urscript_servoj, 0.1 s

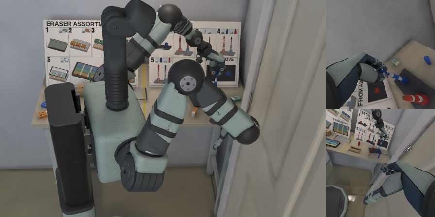R joints 160 -11 -19 124 -67 -23 -18, 372 -75 230, -34 24 -91, 65 76 -4, 81, tips 13 -10 103, 18 89 104, 3 89 105, -11 90 102. L joints 135 7 -40 96 -47 -1 -16, 559 365 144, 7 -5 -100, -99 15 -7, 3, tips 12 -30 104, 20 -45 105, 5 -46 104, -8 -35 50. Torso joints 675. Base. Camera -111 -895 1158, 25 71 -66, 96 -29 4
servoj([2.8009, -0.1938, -0.3385, 2.1643, -1.1614, -0.4008, -0.3185]) # right
rq_move(0) # right
set_thumb([0.013, -0.010, 0.103]) # right
set_index([0.018, 0.089, 0.104]) # right
set_middle([0.003, 0.089, 0.105]) # right
set_ring([-0.011, 0.090, 0.102]) # right
servoj([2.3558, 0.1226, -0.6963, 1.6790, -0.8147, -0.0120, -0.2805]) # left
rq_move(246) # left
set_thumb([0.012, -0.030, 0.104]) # left
set_index([0.020, -0.045, 0.105]) # left
set_middle([0.005, -0.046, 0.104]) # left
set_ring([-0.008, -0.035, 0.050]) # left
set_torso([0.675])
set_base([0.000, 0.000, 0.0000])

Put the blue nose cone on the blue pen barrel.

servoj([2.8015, -0.1940, -0.3387, 2.1654, -1.1615, -0.4008, -0.3192]) # right
servoj([2.3387, 0.1297, -0.6905, 1.6829, -0.8164, 0.0077, -0.3006]) # left
rq_move(255) # left
set_thumb([0.013, -0.035, 0.103]) # left
set_index([0.020, -0.042, 0.104]) # left
set_middle([0.005, -0.044, 0.103]) # left
set_base([0.000, 0.000, -0.0002])
